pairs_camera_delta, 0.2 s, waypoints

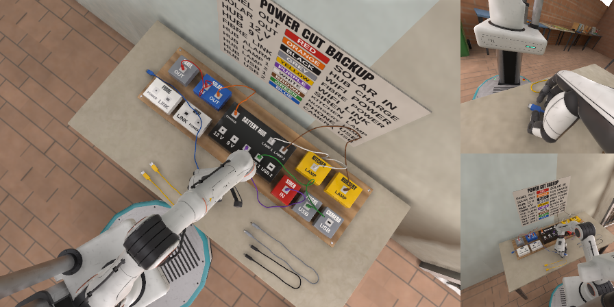R -98 187 1258, -1 48 88, -100 4 -3, 11, tips 25 44 155, 25 90 156, 9 62 106, -14 57 94, -30 56 85. Base. Camera 1277, 0 -15 -99

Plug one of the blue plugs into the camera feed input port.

position x=-2 y=+0 z=+3 rotation rx=+0.1 ry=+0.0 rz=+0.0 grip=-1 thumb thumb_x=+0 thumb_y=+0 thumb_z=+0 index index_x=+0 index_y=+0 index_z=+0 middle middle_x=+0 middle_y=+0 middle_z=+0 ring ring_x=+0 ring_y=+0 ring_z=+0 little little_x=+1 little_y=+0 little_z=-1
